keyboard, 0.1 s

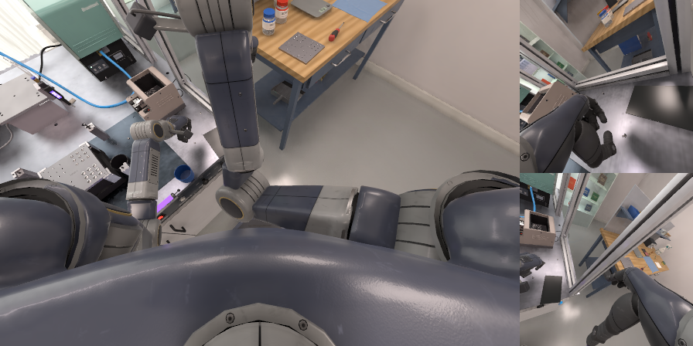R -59 299 335, 0 100 0, -2 0 100, 96, tips 15 -12 123, 21 106 124, 4 106 125, -13 107 122, -28 104 102. L -307 641 425, 0 100 6, -11 6 -99, 7, tips 17 -31 106, 18 -63 108, 6 -43 72, -10 -41 63, -21 -39 59. Camera 702, 0 93 36, 100 0 0

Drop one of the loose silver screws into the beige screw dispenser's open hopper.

L> d2 f4 s1
